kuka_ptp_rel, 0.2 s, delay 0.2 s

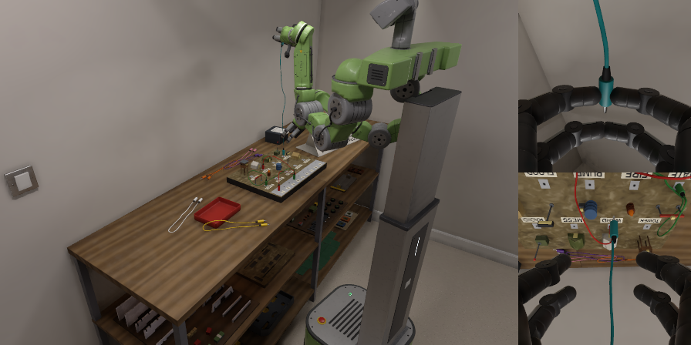R joints -27 -31 81 73 26 -108 -43, 529 -14 253, 56 12 -82, -21 98 0, 60, tips 18 -38 147, 18 38 146, -18 38 147, -18 -38 146. L joints -20 33 59 80 47 -112 -75, 614 -43 699, 85 -50 -17, 52 78 34, 6, tips 18 12 130, 18 -11 130, -18 -5 131, -18 6 131. Torso joints 820. Base. Camera -563 1240 921, 64 -61 -47, -69 -72 0

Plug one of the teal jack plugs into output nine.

R: PTP_REL {A1 -0.03, A2 0.11, A3 -0.03, A4 -0.12, A5 -0.03, A6 0.01, A7 0.02}
R: GRIP(59.9)
L: PTP_REL {A1 0.10, A2 0.00, A3 -0.02, A4 -0.01, A5 0.08, A6 0.05, A7 -0.02}
L: GRIP(0.0)
SET_base({forward -0.3, left 0.3, turn_left -0.01})
